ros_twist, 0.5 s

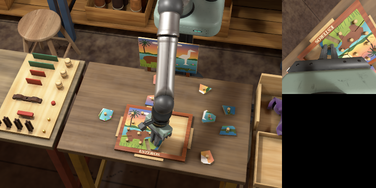R 740 31 42, 19 -13 -97, -59 -81 0, 11. Base. Camera 1502 222 1480, -55 -17 -81, -22 97 -5

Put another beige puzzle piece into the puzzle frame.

twist: {linear: {x: -0.004, y: 0.000, z: -0.016}, angular: {x: 0.00, y: 0.00, z: 0.00}}
gripper: {position: 0.009}
cmd_vel: {linear: {x: 0.000, y: 0.000}, angular: {z: 0.000}}
